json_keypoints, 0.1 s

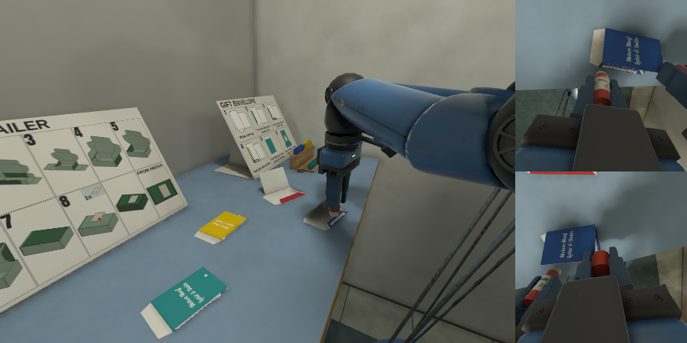R 363 -95 69, 0 10 -99, 2 -99 -10, 26. L 323 12 76, 1 -4 -100, 3 -100 4, 24. Base. Camera 126 468 321, 65 -68 -35, -73 -69 -2
{"right": {"points": [363.0, -106.9, 188.1, 362.4, -71.7, 71.1, 363.5, -117.6, 66.4]}, "left": {"points": [321.4, 16.7, 195.5, 323.1, -10.1, 76.5, 322.0, 34.0, 74.7]}, "base": [0.0, 0.0, 0.000]}

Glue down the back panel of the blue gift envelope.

{"right": {"points": [356.5, -105.6, 183.0, 356.4, -84.8, 64.4, 356.8, -104.8, 62.6]}, "left": {"points": [315.7, 33.3, 232.3, 316.8, 18.8, 112.7, 316.3, 38.8, 112.0]}, "base": [0.1, 0.0, 0.000]}
